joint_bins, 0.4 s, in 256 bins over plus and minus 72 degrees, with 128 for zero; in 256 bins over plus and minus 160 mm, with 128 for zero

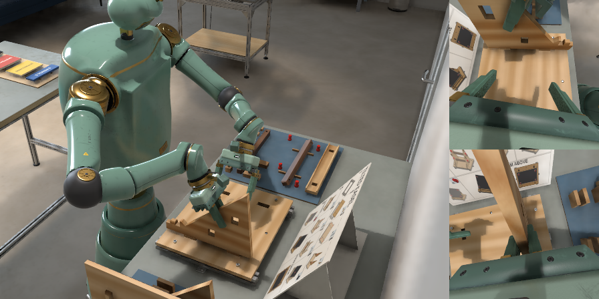R joints 77 64 -88 127 72 -89 101, 461 -280 143, 50 -6 -87, -11 -99 1, 15. L joints 58 3 -62 84 92 -87 -17, 439 -142 134, -4 -61 -79, -96 25 -15, 110. Torso joints 387. Base. Camera 753 -1193 1037, -25 79 -56, 95 32 2

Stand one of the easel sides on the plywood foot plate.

127 128 128 128 126 129 128 1 128 128 128 128 128 128 128 254 128 128 128 128
